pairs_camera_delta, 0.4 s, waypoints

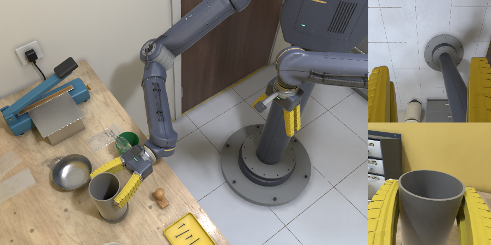R -231 203 1053, -69 60 -40, -72 -57 38, 85. L 281 -13 1127, 0 56 83, -67 -62 42, 110. Camera 1140, 0 -56 -83

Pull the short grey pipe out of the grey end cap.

R: position x=+0 y=-9 z=-14 grip=-10 | L: position x=+0 y=+0 z=+0 grip=+1
